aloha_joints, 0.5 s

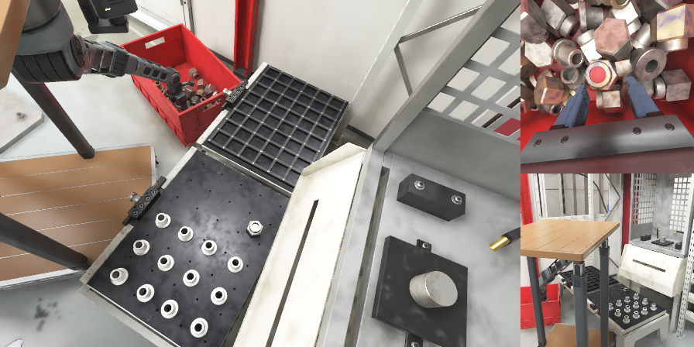R joints -90 51 117 39 98 38 10, 533 499 145, 10 5 -99, 49 -87 0, 59. Torso joints 13. Camera 600 -592 1342, 20 45 -87, 97 -21 11
[-1.576, 0.892, 2.034, 0.672, 1.704, 0.667, 0.177, 0.63, 0.013]

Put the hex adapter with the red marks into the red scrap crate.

[-1.726, 1.062, 2.143, 1.050, 1.830, 0.739, -0.093, 0.63, 0.013]
